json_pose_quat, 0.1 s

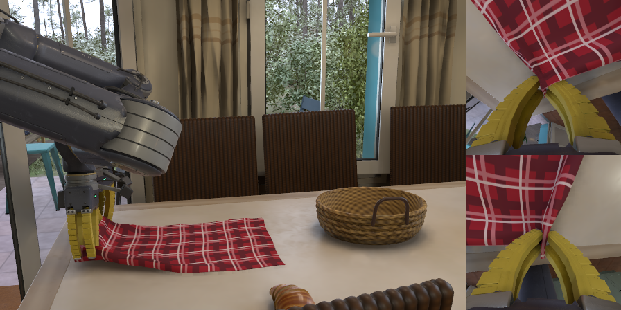R 292 12 797, 0 -18 -98, -1 -98 18, 1. L 292 197 797, 0 14 -99, -42 -90 -13, 0. Camera 503 -939 1225, 11 97 -22, 99 -12 -2
{"right": {"position": [0.292, 0.012, 0.797], "rotation": [0.089, 0.996, -0.003, 0.002], "gripper": 0.001}, "left": {"position": [0.292, 0.197, 0.797], "rotation": [0.068, -0.974, 0.217, 0.016], "gripper": 0.000}}

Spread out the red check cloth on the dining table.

{"right": {"position": [0.297, 0.019, 0.791], "rotation": [0.082, 0.997, -0.002, 0.001]}, "left": {"position": [0.297, 0.193, 0.792], "rotation": [0.064, -0.974, 0.217, 0.015]}}
